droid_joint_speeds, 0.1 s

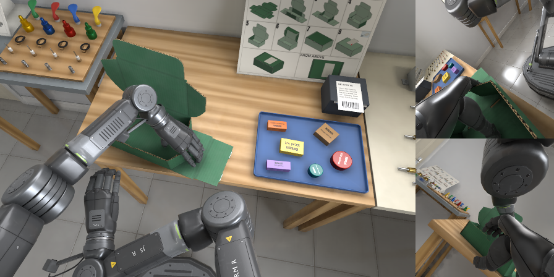R joints 63 -3 -110 106 -27 -108 98, 397 136 876, 74 10 -67, 66 10 74, 60, tips 14 9 125, 21 84 125, 4 85 125, -12 85 121, -28 87 110. L joints 70 -1 -61 39 91 -86 -88, 526 -41 815, 0 -2 -100, 51 86 -2, 96, tips 14 12 123, 21 -103 125, 3 -106 125, -13 -107 122, -29 -105 102. Torso joints 269. Base. Camera 213 -151 1528, 46 3 -89, 4 -100 -1

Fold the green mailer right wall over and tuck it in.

[-0.20, 0.71, 0.21, 0.75, -0.12, 0.56, -0.46, 0.37, 0.000, 0.000, 0.000, 0.000, 0.000, 0.000, 0.000, 0.000, 0.000, 0.000, 0.000, 0.000, 0.000, 0.000, 0.000, -0.09, 0.14, -0.02, 0.38, -0.02, 0.05, 0.23, 0.00, 0.000, 0.000, 0.000, 0.000, 0.000, 0.000, 0.000, 0.000, 0.000, 0.000, 0.000, 0.000, 0.000, 0.000, 0.000, -0.002, 0.003, 0.000, 0.00]
